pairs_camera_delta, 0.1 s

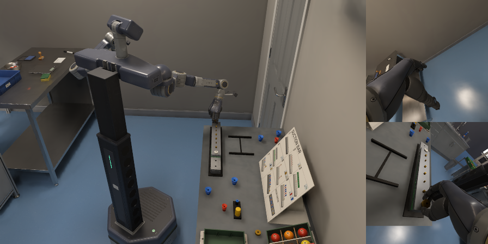R 223 -12 1946, 2 83 56, -42 52 -75, 17, tips 14 32 124, 23 63 125, 6 65 125, -10 42 56, -22 41 51. L -454 -445 2162, 2 83 56, 0 56 -83, 96, tips 15 12 123, 21 -106 124, 4 -106 125, -13 -107 122, -28 -104 102. Base. Camera 2023, -2 -83 -56

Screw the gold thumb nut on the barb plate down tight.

R: position x=+1 y=+1 z=+0 rotation rx=+0.8 ry=+22.9 rz=+16.0 grip=-15 thumb thumb_x=+2 thumb_y=+10 thumb_z=-3 index index_x=-1 index_y=-5 index_z=-1 middle middle_x=+1 middle_y=-8 middle_z=-2 ring ring_x=+0 ring_y=+0 ring_z=+0 little little_x=+1 little_y=-1 little_z=+1 | L: position x=+0 y=+0 z=+0 | base forward=+0 left=+0 turn_left=+0.0
